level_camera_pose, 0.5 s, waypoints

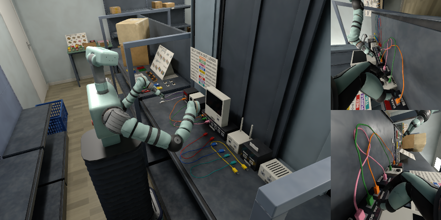R 186 793 1173, 59 77 23, -37 0 93, 14, tips 13 21 104, 13 58 105, 6 36 62. L -70 766 1416, 56 72 40, -58 0 81, 14, tips 13 -21 104, 13 -58 105, 5 -37 62. Base. Camera 882, -4 53 85, 100 7 0
R546698543559577523463500593014t500500500i500500500m500500500 L482692604556572540442500581014t500500500i500500500m500500500 B500500500

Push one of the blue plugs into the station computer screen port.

R549697531561576523465500594020t499496501i500504500 L482692604556572540442500581015i499500500
